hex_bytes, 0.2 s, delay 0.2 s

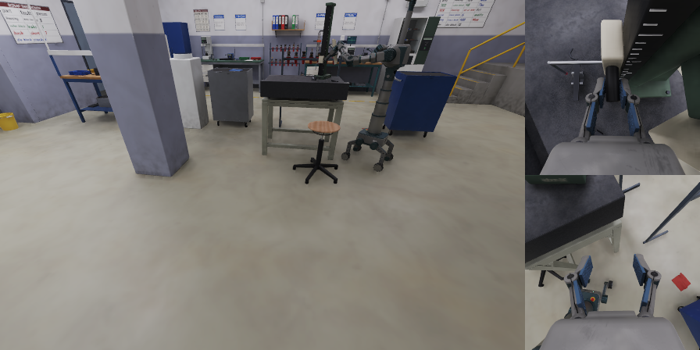R 1305 288 3154, -57 75 35, 54 2 84, 68. L 793 239 3070, -53 72 46, 65 -1 76, 23. Base. Camera 1459, 0 54 84, 100 0 0

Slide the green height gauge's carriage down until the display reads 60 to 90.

8027FC8018008008004BA7817FE882800800800D91800800800
